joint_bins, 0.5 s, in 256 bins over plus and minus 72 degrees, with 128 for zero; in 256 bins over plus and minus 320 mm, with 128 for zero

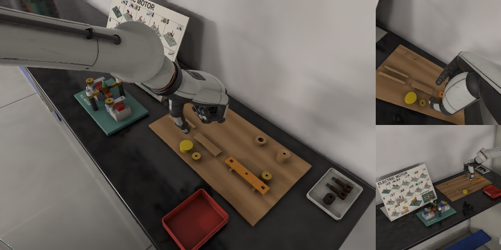R joints 17 4 116 -25 28 20, 614 -174 147, 3 -1 -100, 88 -48 3, 21, tips 21 37 176, 21 96 178, 9 62 106, -14 57 94, -30 55 85. Torso joints 530. Base. Camera 216 -368 606, 60 33 -73, 47 -88 -1

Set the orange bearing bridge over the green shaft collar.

153 143 115 187 125 47 37 128 128 128 128 128 128 128 128 128 128 128 128 128 128 128 128 128 128 128
